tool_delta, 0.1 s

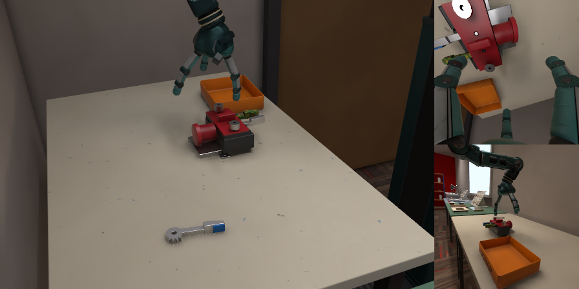R -41 390 1005, -21 96 17, -89 -26 38, 148, tips 0 -84 153, 73 42 153, -73 42 153. Base. Camera 535, -2 49 87, 100 3 0

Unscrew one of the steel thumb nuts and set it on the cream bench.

R492493495498495530500 B500500500
